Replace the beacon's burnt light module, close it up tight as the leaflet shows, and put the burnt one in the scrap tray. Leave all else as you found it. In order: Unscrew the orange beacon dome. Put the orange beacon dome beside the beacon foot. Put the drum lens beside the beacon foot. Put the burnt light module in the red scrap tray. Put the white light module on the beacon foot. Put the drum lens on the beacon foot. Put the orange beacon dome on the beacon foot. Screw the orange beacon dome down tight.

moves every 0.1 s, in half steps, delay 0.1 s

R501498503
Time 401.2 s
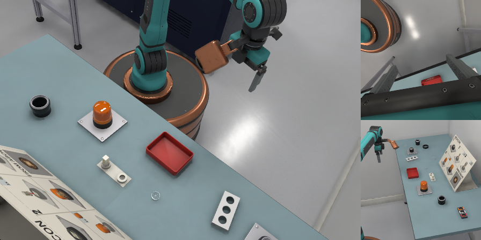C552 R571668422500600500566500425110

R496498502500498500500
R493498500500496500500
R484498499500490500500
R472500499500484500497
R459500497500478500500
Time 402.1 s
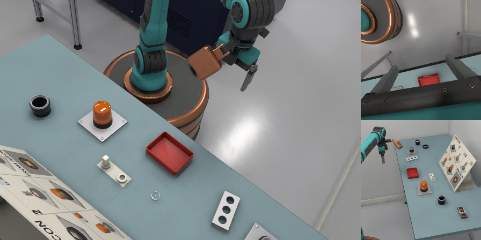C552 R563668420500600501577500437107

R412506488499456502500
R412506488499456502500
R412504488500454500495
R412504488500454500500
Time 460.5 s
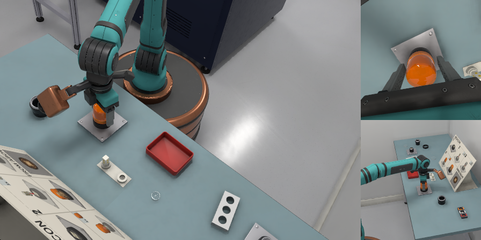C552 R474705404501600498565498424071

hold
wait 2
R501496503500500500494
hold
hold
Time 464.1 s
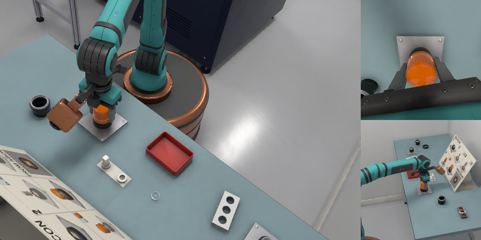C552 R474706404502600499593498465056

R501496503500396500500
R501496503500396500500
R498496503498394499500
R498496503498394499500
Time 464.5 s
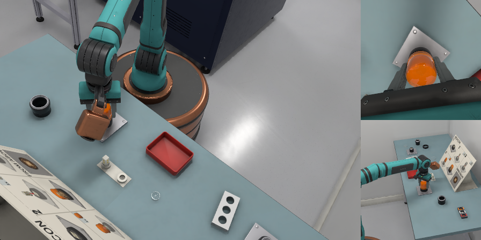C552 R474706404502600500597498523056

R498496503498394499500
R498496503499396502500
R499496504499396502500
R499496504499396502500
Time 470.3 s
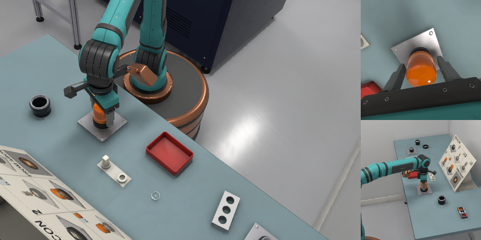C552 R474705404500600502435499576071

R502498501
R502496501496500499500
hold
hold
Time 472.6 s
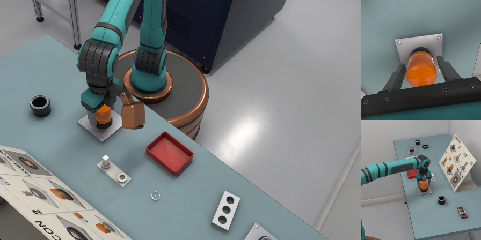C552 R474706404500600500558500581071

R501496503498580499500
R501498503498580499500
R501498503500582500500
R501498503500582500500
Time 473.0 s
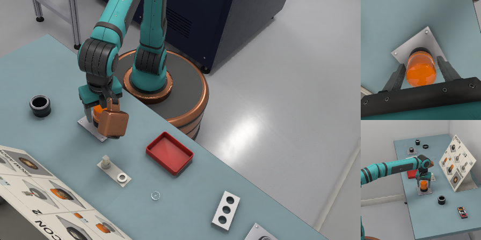C552 R474705404501600500588500547071

R501498503500582500500
R501496503500580500500
R499496502500580500500
R499496502500582500500
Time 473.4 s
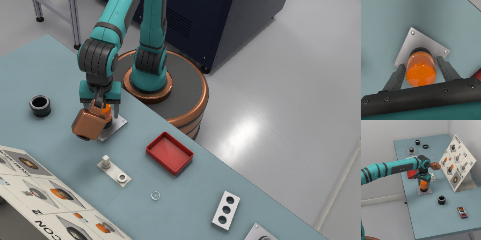C552 R474706404501600500600499502071

R499498502500582500500
R501498503502582501500
R501498503502580501500
R502498501502580501500
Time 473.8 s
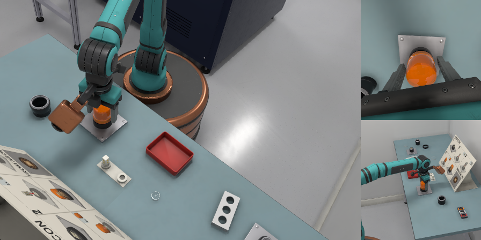C552 R474706404501600500590499457071

R502498501500568500500
hold
R501496503500520500500
hold
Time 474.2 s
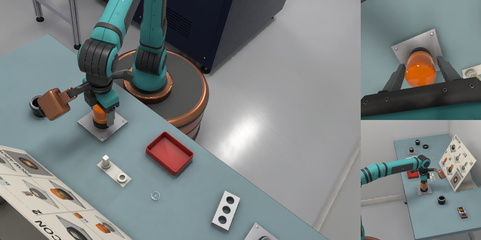C552 R474706404501600500567499425071

hold
hold
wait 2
R499498504500500500494
hold
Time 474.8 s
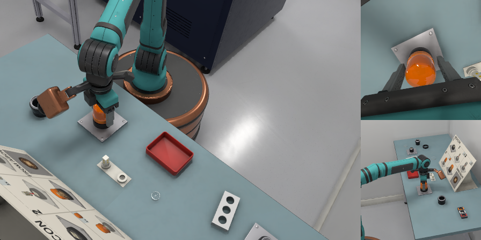C552 R474705404501600500565500424071

R501498503500500500494
hold
R501496503499500502494
hold
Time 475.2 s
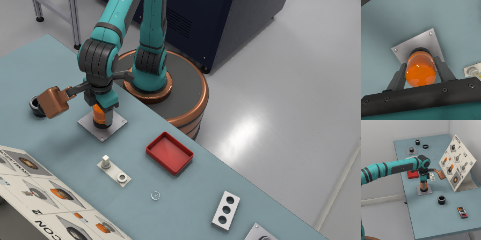C552 R474706404501600500565500424057

R501496503500500500494
hold
hold
hold
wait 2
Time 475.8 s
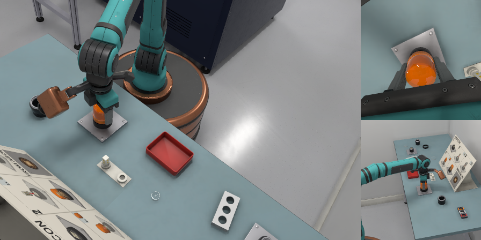C552 R474706404500600500565500424056

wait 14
R501496503500482500500
R501496503500450500500
R501496503498420499500
R501496503497402501500
R501496503497398501500
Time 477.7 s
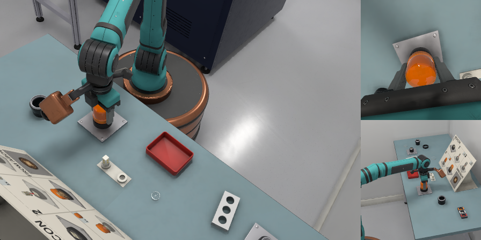C552 R474706404500600500580500439056

R501496503498396499500
R501496503500396500500
R501496503500396500500
R501496503500396500500
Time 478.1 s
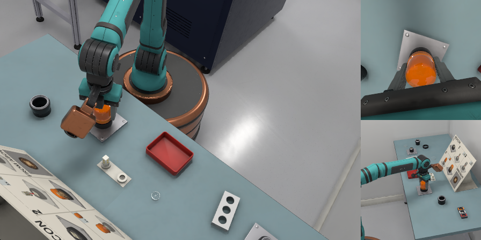C552 R474706404500600500600500494056

R499496502500394500500
R499496502500394500500
R499496502498394499500
R499496502498396499500
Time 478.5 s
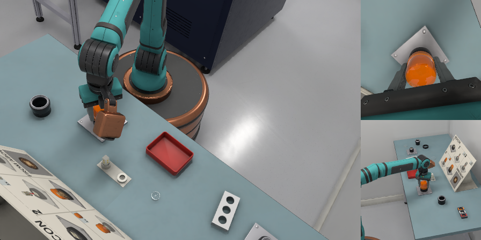C552 R474706404500600500586500551056

R499496502498396499500
R499496504499396502500
R499496504499394502500
R499496504499394502500
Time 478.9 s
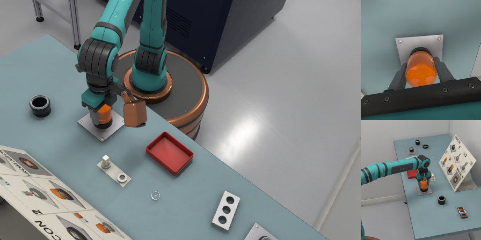C552 R474705404501600500542500591056

R499496502497394501500
R499496502497396501500
R499496502497396501500
R499496502497396501500
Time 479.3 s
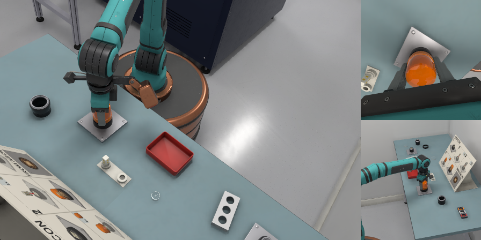C552 R474705404501600500484500599056

R499496502498412499500
R499496502498444499500
hold
hold
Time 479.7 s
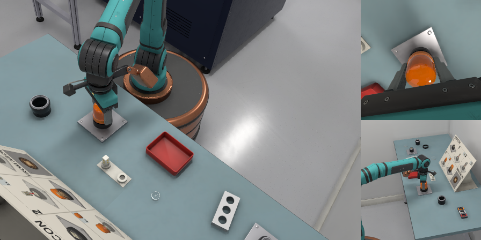C552 R474705404501600500438500578056

hold
hold
R501498503500500500500
R501496503
hold
R501494503
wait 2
R501498503
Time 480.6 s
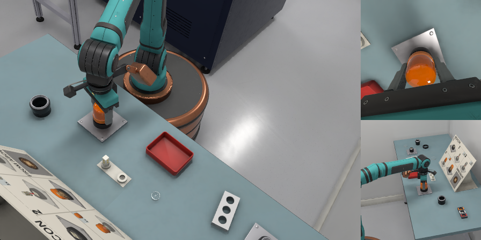C552 R474705404501600500435500576056

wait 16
R501496503500500500515
hold
hold
R501498503
hold
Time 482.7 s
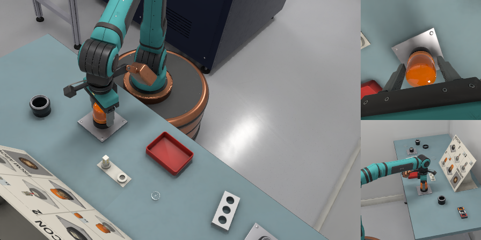C552 R474705404501600500435500576071

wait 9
R501496503500500500496
hold
R501496503500500500496
hold
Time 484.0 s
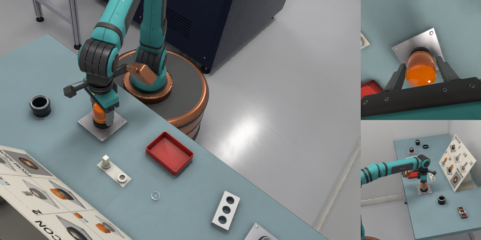C552 R474705404501600501435500576064

R501498503498500499496
hold
R501498503500500500496
hold
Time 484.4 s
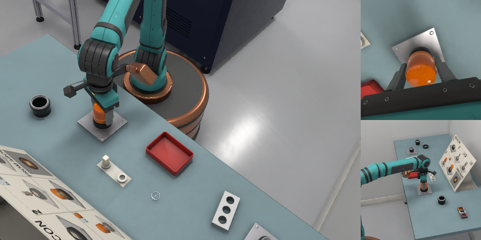C552 R474705404501600500435501576057

R501496503500500500496
hold
R501496503500500500496
hold
R501496503500500500505
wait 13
R501498503500500500515
hold
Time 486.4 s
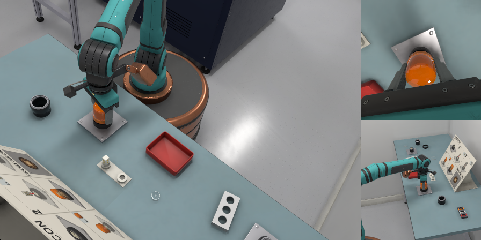C552 R474705404501600500435500576056

hold
hold
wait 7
R501496503500514500500
R501496503500538500500
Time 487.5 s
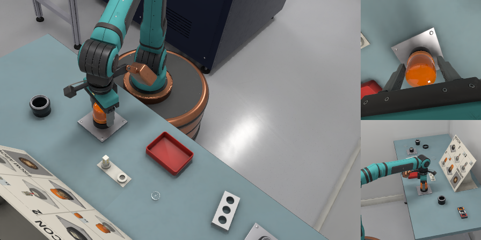C552 R474706404501600501435500576071

R501496503500562500500
R499498502500576500500
R499498502500580500500
R499498502500582500500
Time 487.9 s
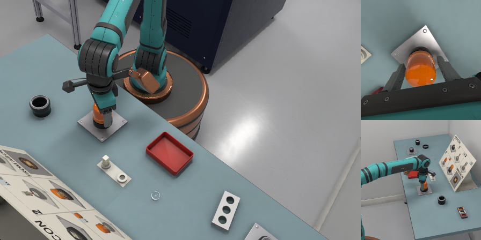C552 R474705404501600501458500591071

R501496503500582500500
R501496503500582500500
R501496503499580502500
R501498503499580502500
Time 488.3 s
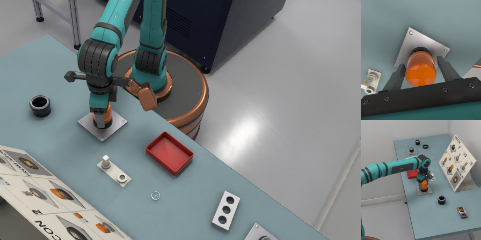C552 R474705404501600501504499600071

R499498504499580502500
R499498504500582500500
R501496503500582500500
R501496503500582500500
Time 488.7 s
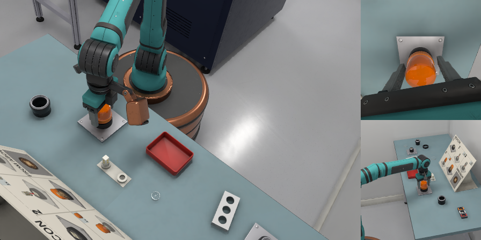C552 R474705404501600500548499588071

R502496501500580500500
R501498503500580500500
R501498503500580500500
R501498503499582502500
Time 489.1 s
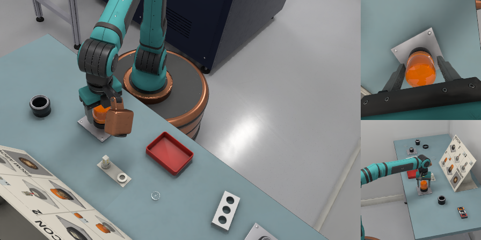C552 R474705404501600500582499557071

R501496503499582502500
R501496503499582502500
R501498503500582500500
R501498503500580500500
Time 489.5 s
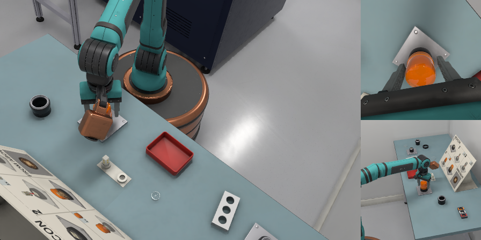C552 R474705404501600500599499514071

R499498502502580501500
R499496502502580501500
R499496502502582501500
R501498503500582500500
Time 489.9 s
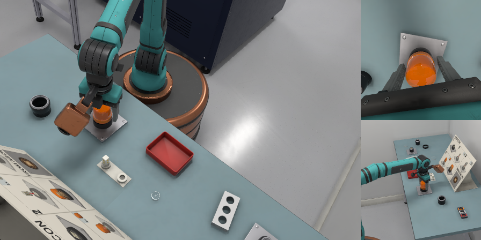C552 R474705404501600500595499468071

R501498503500582500500
R501498503500568500500
R501496503
hold
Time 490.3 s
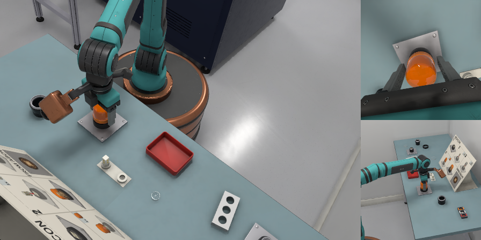C552 R474705404501600500571499430071

hold
R501498503499502502500
hold
hold
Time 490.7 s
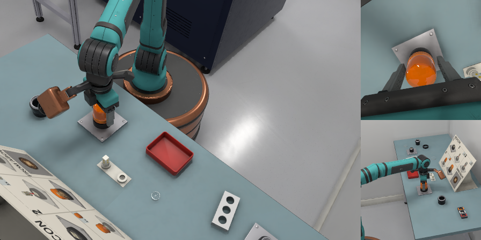C552 R474705404501600500565500424071

hold
R501496503500500500496
hold
hold
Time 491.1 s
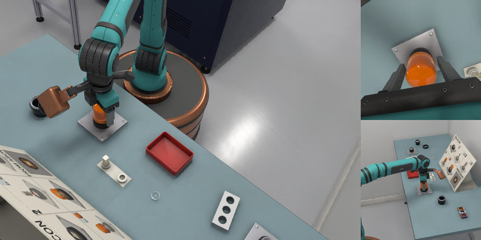C552 R474705404500600500565500424070

R501498503500500500496
hold
R501498503500500500496
hold
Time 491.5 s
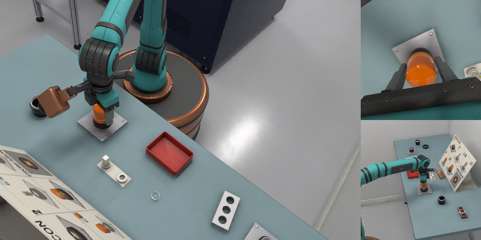C552 R474705404500600500565500424063

R501496503500500500496
hold
R501496503500500500496
hold
R501496503500500500496
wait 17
R501496503500492500500
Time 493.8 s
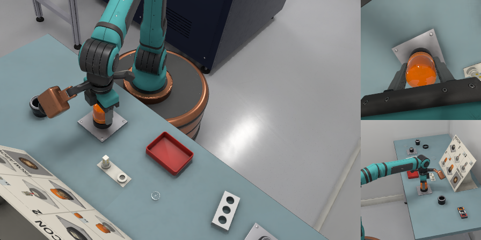C552 R474705404500600500565500424057

R501496503500480500500
R501496503500468500500
R501496503500462500500
R501496503500460500500
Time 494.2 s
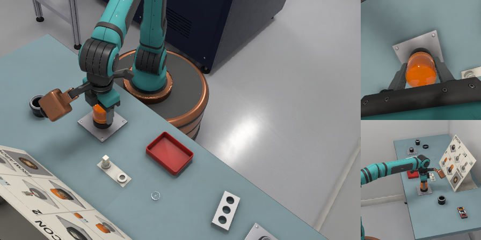C552 R474705404500600500573500432057

R501496503500460500500
R501496503500460500500
R501496503500460500500
R499496502498458499500
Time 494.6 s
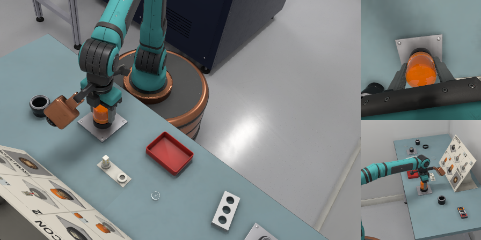C552 R474705404500600500587500450057

R499496502498458499500
R499496502498460499500
R501496503498460499500
R501496503498460499500
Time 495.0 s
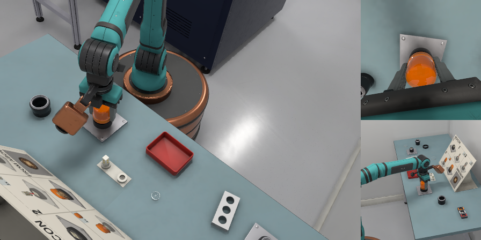C552 R474705404500600500596500472057

R502496501498458499500
R501496503500460500500
R501496503500460500500
R501496503498460499500
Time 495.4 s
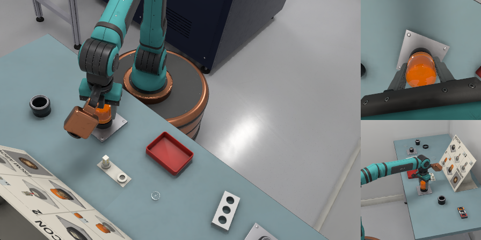C552 R474705404500600500600500495057

R501496503498460499500
R501496503498466499500
R501496503500478500500
hold
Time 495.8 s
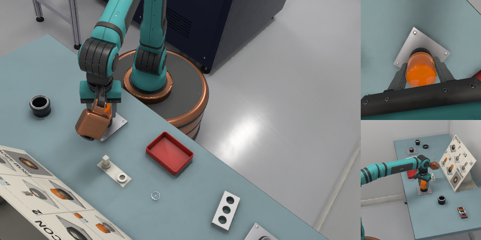C552 R474705404500600500599500516057

hold
hold
hold
R501496503500484500500
R501496503500454500500
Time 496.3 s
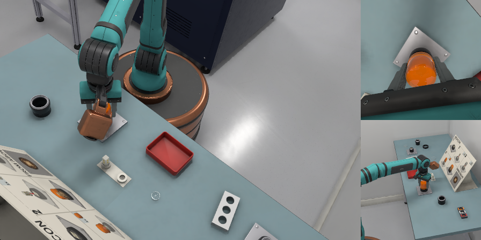C552 R474705404500600500598500519057

R501496503500426500500
R499496502500410500500
R499496502499404497500
R499496502499402497500
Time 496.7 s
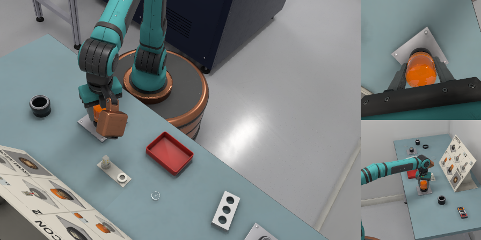C552 R474705404500600500583500555057

R499496502498402499500
R501496503500402500500
R501496503500402500500
R502498501500402500500
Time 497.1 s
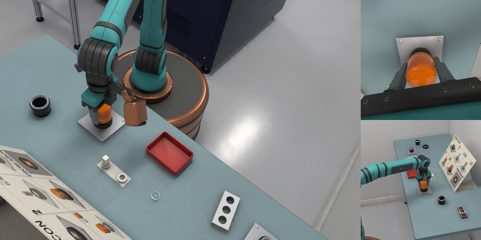C552 R474705404500600500541500591057

R500498500501402498500
R500498500501402498500
R501496503500402500500
R501496503500402500500
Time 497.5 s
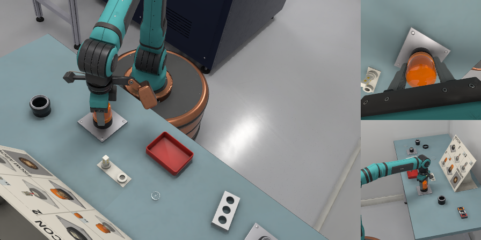C552 R474705404501600500486500599057

R501496503500402500500
R501498503500420500500
R501498503500450500500
hold
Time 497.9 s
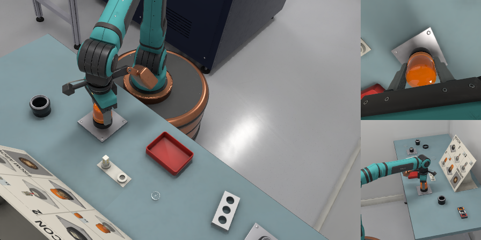C552 R474705404501600500439500580057

hold
R501496503500498500500
hold
hold
hold
